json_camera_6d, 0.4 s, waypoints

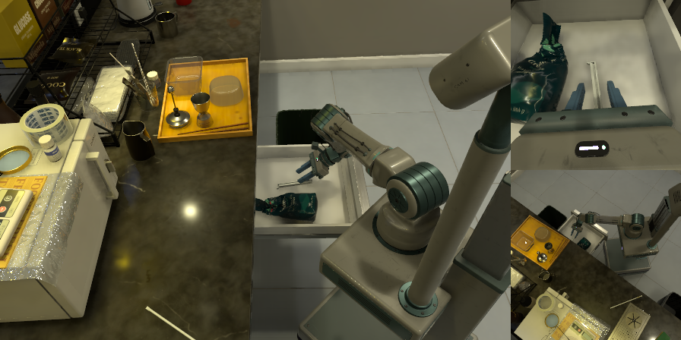R 184 23 1764, -72 50 48, -6 -74 67, 42. Camera 1830, -6 -67 -74
{"arm": {"position": [0.184, 0.023, 1.764], "rotation": [-0.690, -0.455, -0.563, -0.061, -0.738, 0.672], "gripper": 0.042}}

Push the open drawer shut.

{"arm": {"position": [0.232, -0.021, 1.693], "rotation": [-0.693, -0.532, -0.486, 0.103, -0.740, 0.664], "gripper": 0.027}}
